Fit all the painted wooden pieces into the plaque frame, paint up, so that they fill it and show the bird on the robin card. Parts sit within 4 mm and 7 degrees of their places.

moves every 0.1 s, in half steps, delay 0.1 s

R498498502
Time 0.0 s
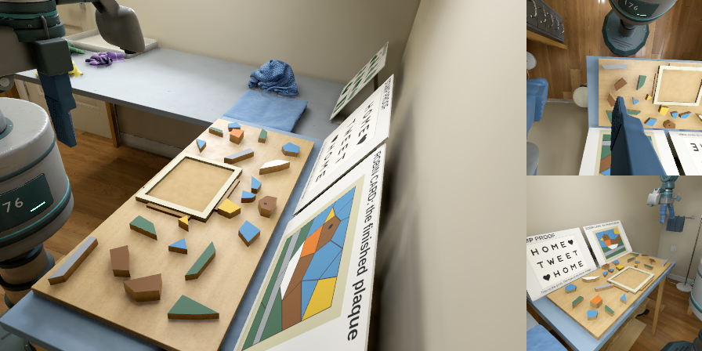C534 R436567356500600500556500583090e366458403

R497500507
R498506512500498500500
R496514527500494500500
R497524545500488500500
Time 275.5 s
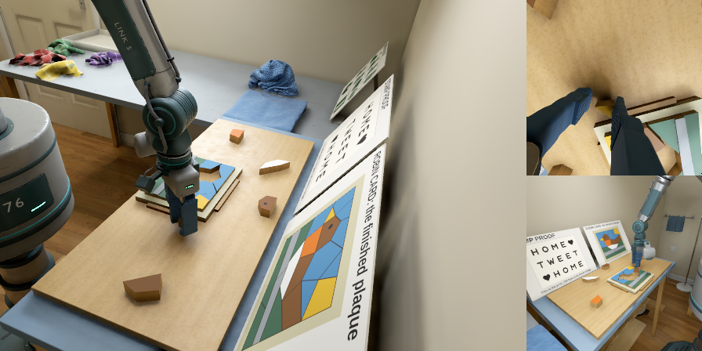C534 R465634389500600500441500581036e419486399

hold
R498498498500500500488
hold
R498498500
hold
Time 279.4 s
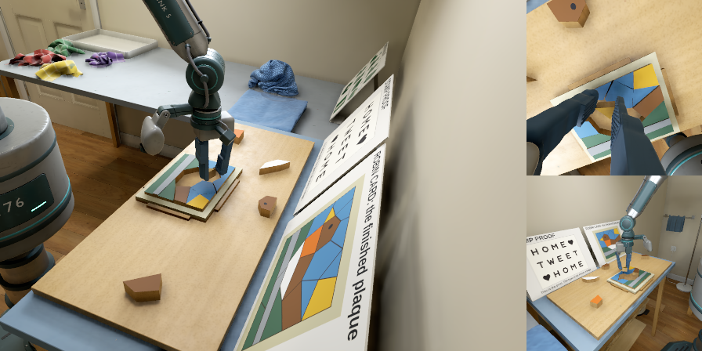C534 R477625422500600500417500445026e419484418

R508498529500458500500
R507498531500458500500
R505494532500460498500
R506494527500462498500
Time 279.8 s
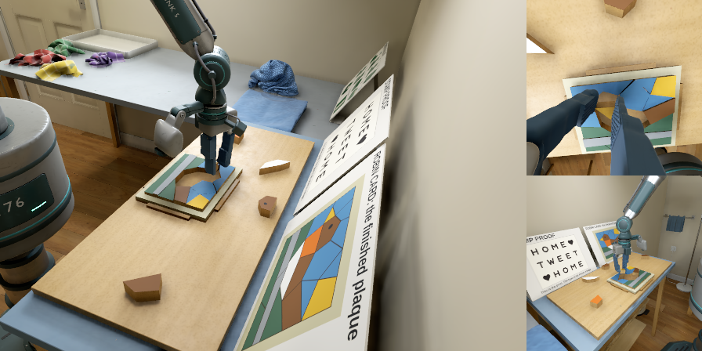C534 R479625428500600500437500422026e420486422

R506494525500464500500
R507496521500466500500
R507498519502472500500
R504502516502478500500
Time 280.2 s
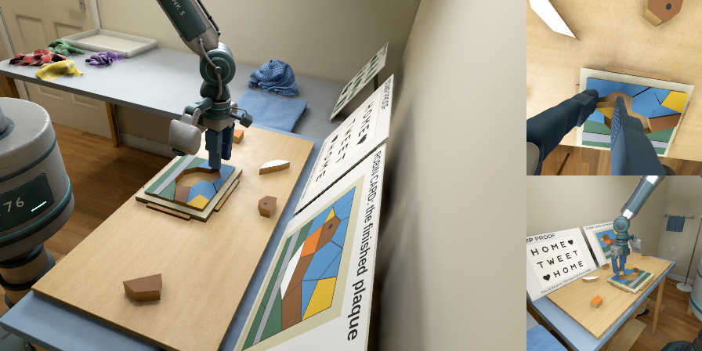C534 R481624432500600500457500410026e420486424

R502504512500484500500
R500506510500488498500
R499508506500492498500
R498508502500496500500
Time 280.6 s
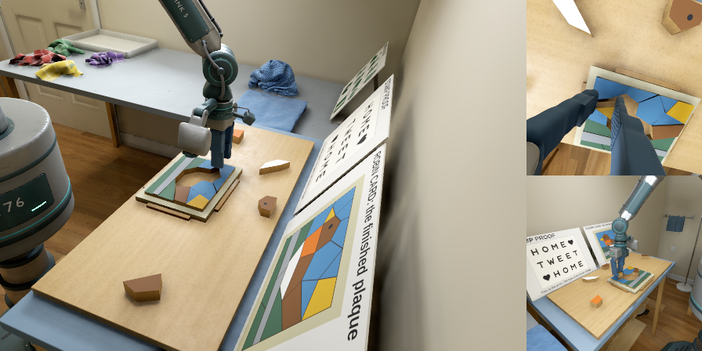C534 R482626435500600500468500405026e422488426

R498506500
R496504501
hold
hold
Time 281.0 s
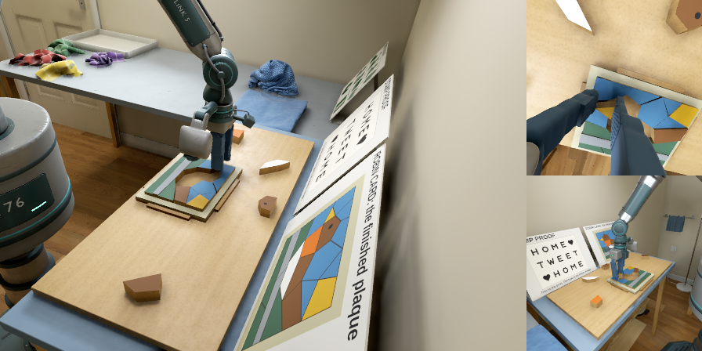C534 R482628435500600500468500405026e423489426

hold
R498498500
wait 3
R498498498500498500500
R498500500
R498502500502498500500
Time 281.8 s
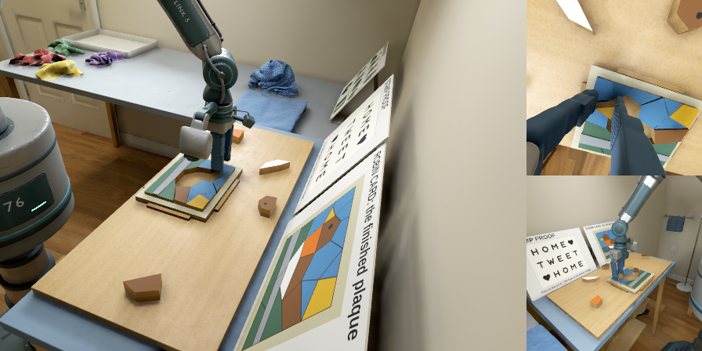C534 R482628435500600500469500405026e423489426

R498502500
R498504498
R498506500
hold
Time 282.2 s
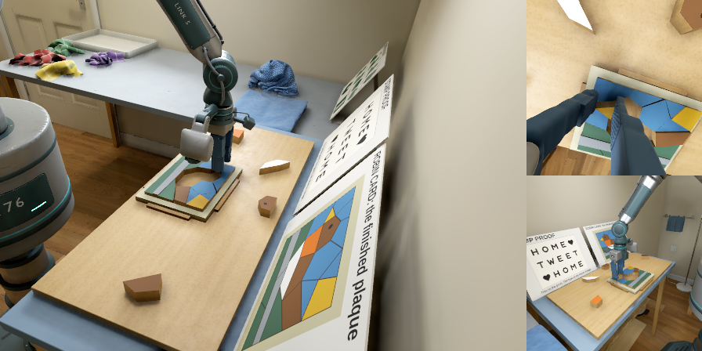C534 R482629435500600501469501405026e424490426

R496502503
R496500503
R496500503
R498498502
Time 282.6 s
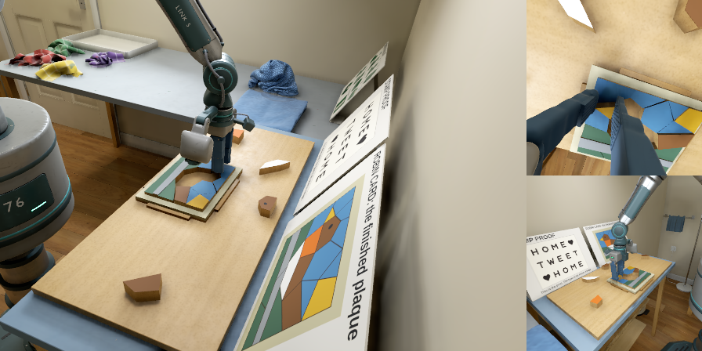C534 R482630436500600501469501405026e424490426

R498498502
hold
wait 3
R496498501500500500505
hold
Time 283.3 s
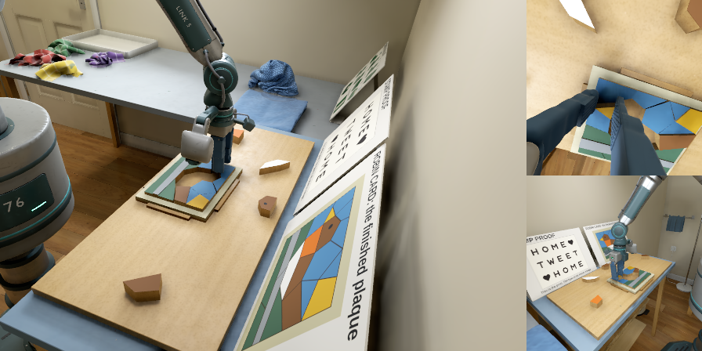C534 R482630436500600501469501405026e424491427

hold
hold
R498496498
R498498498
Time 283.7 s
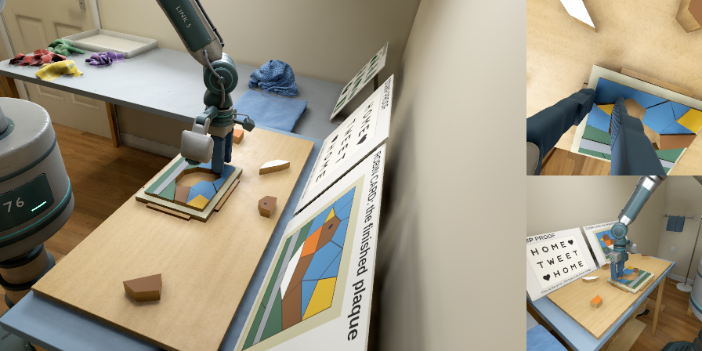C534 R482630436500600501469500405031e424491427

R497496496
R497492496
R498484498
R498478498
R498476498
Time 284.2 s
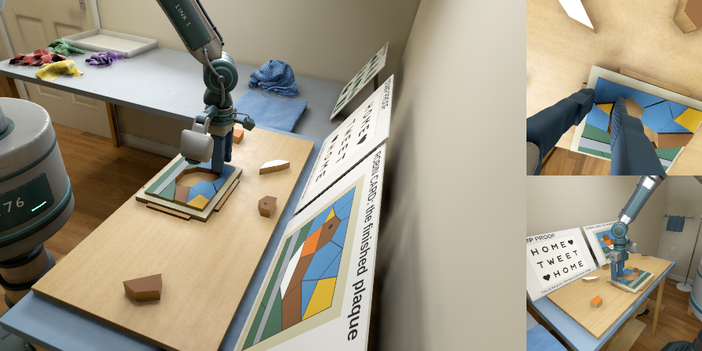C534 R482629436500600501469501405031e423490426

R498478498
R498482500
R498488500
R498494500
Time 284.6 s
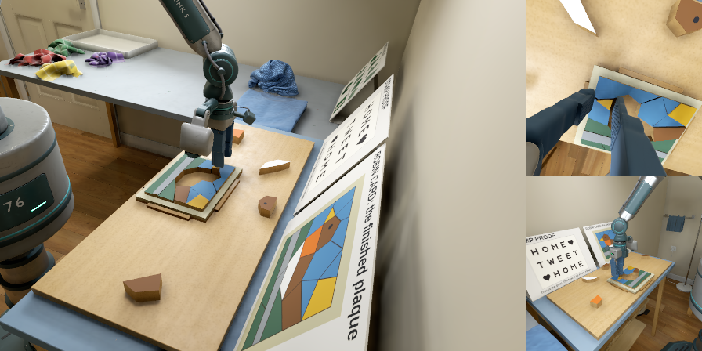C534 R482625436500600501469501405031e421487426

hold
hold
hold
R498492498
R500488498500502500514
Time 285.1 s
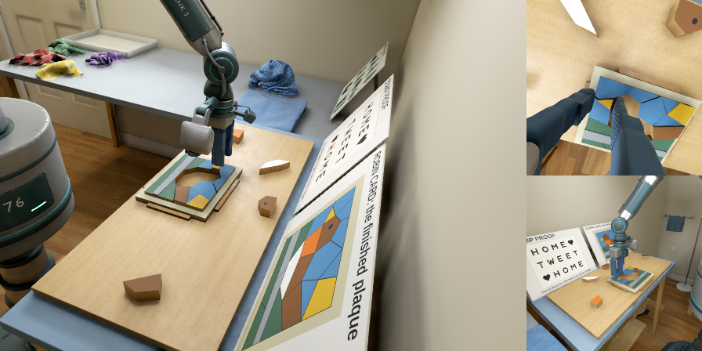C534 R482625436500600501469500405031e421487426

R499488496500504498500
R501490494500508498500
R505492491500514500500
R510496486500522500500
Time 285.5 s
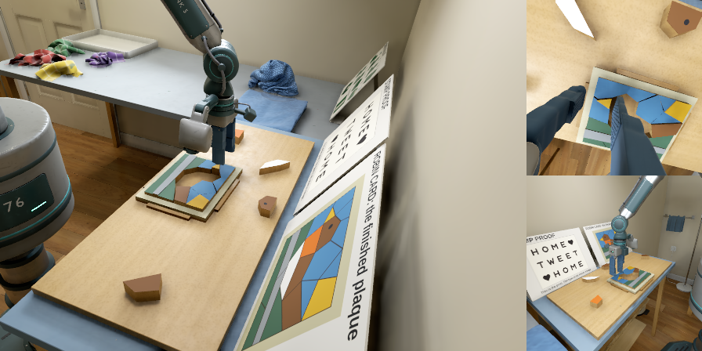C534 R483623435500600500463501407045e421487425

R514498484500528500500
R515498481500532500500
R517496479500534500500
R515498476500536500500
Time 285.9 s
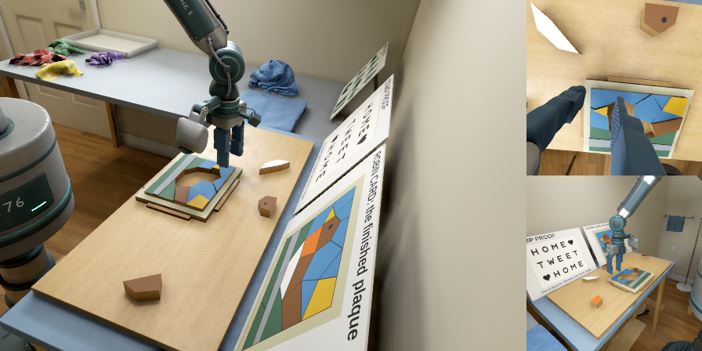C534 R487623431500600500444500417045e422488423

R518496475500538500500
R518496475500538500500
R521496477500536500500
R521498479500536500500
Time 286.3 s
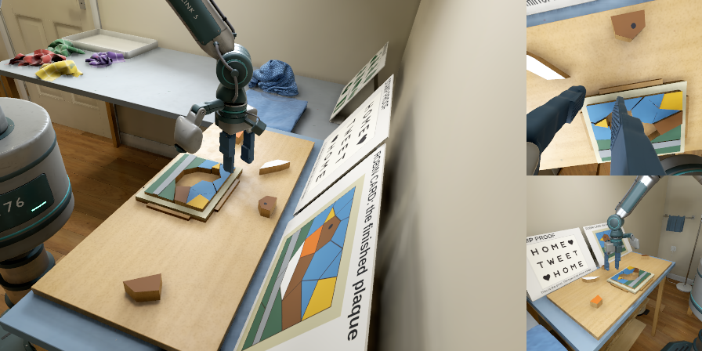C534 R491623426500600500423500436045e425490420

R521498479500538500500
R519496477500538498500
R517496477500538498500
R515498478500538500500
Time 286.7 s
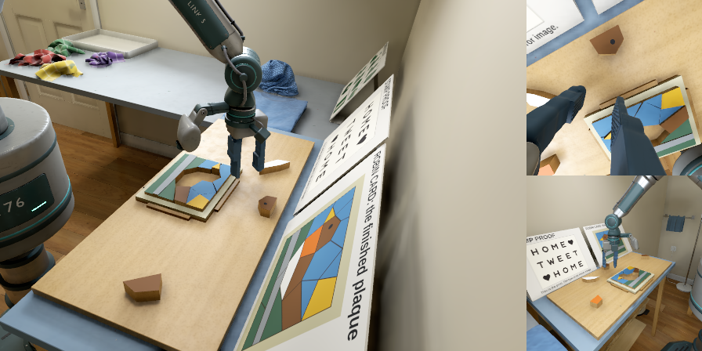C534 R496623421500600500408500460045e427492418

R515498478500538500500
R517498477500538500500
R519496477500536500500
R521496477500536500500
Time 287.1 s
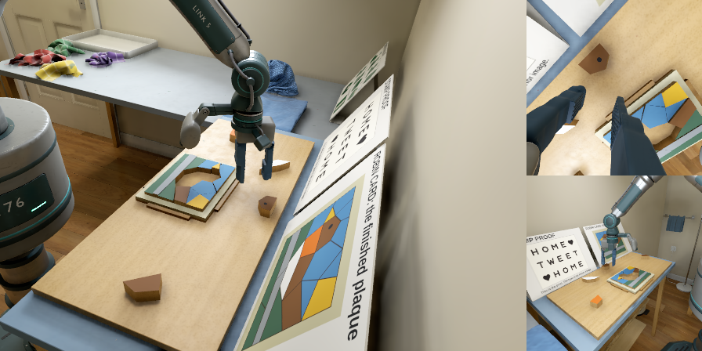C534 R500623417500600500401500486045e429495415

R519496477500538498500
R517496477500538498500
R517496477500536500500
R517498477500532500500
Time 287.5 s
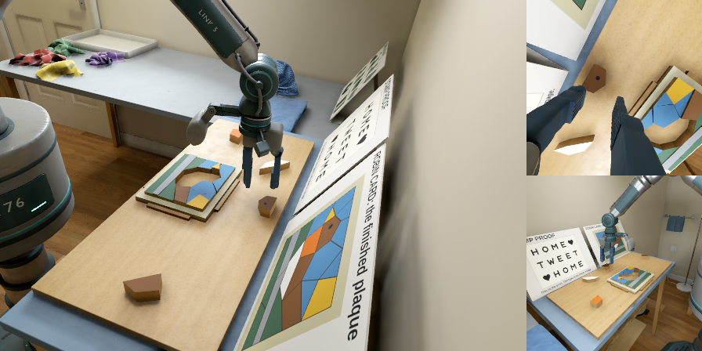C534 R504623412500600500401500514045e431497413

R515502480500528500500
R512504484500524500500
R508508489500518498500
R503512491500512498500
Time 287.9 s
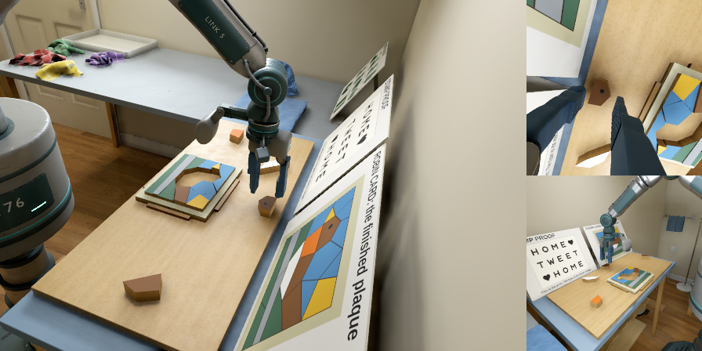C534 R508624408500600500405500531045e433500411

R499512496
R498512498500502500500
R498508498
R498506498
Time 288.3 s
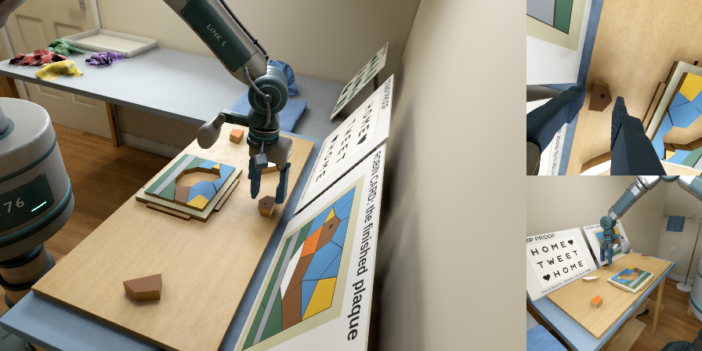C534 R508627408500600500406500534045e434502411

hold
hold
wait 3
R498500500
R498502502
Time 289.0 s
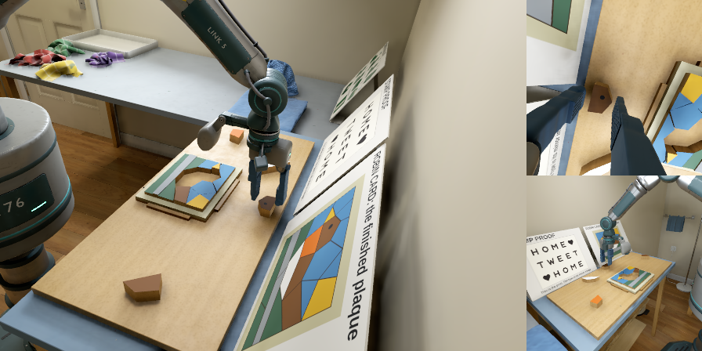C534 R508628408500600500406500534045e434503411

R501506504
R501506504
R501508504
R498508502
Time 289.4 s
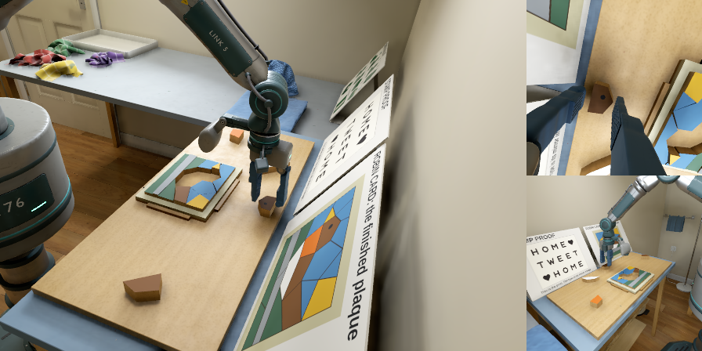C534 R509630409500600500406500534045e435504411

R498508500
R498508498
R498508500
R496508501
